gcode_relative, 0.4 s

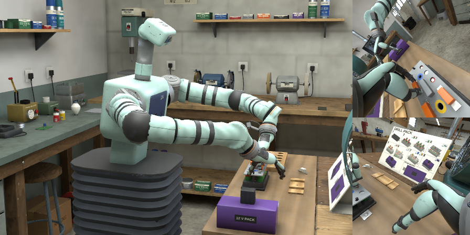R 559 -234 98, -9 50 -86, 99 17 0, 81, tips 13 -10 103, 18 89 104, 3 90 105. L 523 -56 71, 1 -2 -100, 0 100 -2, 8, tips 14 -24 104, 16 -53 105, 5 -38 52. Base. Camera 727 -1658 542, -31 93 -18, 95 31 0

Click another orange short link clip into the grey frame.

T2 G91 G1 X0.0 Y0.0 Z0.0 A0.0 B0.0 C0.0 S10.4
T2 M100 (thumb) -1.7 23.2 8.1
T2 M100 (index) -1.1 -23.6 10.1
